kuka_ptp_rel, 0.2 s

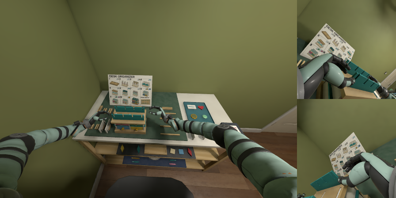R joints 55 24 -95 51 -96 -49 -71, 553 5 991, 5 100 0, 100 -5 2, 22, tips 12 22 104, 18 56 105, 4 57 105. L joints 41 56 -88 54 -116 -78 -37, 485 301 1000, 2 -100 1, -100 -2 -3, 22, tips 12 -22 104, 18 -57 105, 3 -56 105. Torso joints 406. Base. Camera 81 5 1544, 73 3 -68, 4 -100 0

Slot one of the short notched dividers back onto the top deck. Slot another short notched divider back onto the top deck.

R: PTP_REL {A1 -0.01, A2 0.92, A3 -0.05, A4 0.78, A5 -0.10, A6 -0.16, A7 0.20}
R: GRIP(22.0)
L: PTP_REL {A1 0.02, A2 0.48, A3 0.01, A4 0.49, A5 -0.01, A6 0.04, A7 0.01}
L: GRIP(21.5)
